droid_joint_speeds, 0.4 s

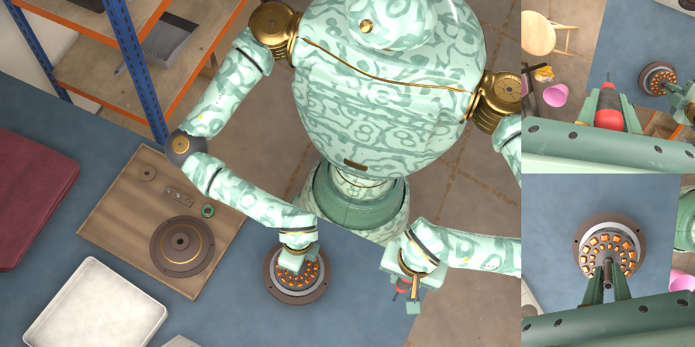R joints 77 21 -89 103 106 -107 26, 412 -44 123, 0 0 -100, -100 0 0, 14. L joints 94 42 -71 111 146 -136 -60, 433 186 322, 0 0 -100, 0 -100 0, 29. Torso joints 363. Base. Camera 855 114 1545, -39 -20 -90, -40 92 -4

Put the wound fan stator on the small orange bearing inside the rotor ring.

[-0.03, -0.02, -0.01, -0.03, -0.04, 0.03, -0.02, 1.00, 0.00, 0.00, 0.00, 0.00, 0.00, 0.00, 0.00, 0.83, -0.001, 0.000, 0.000, 0.000]
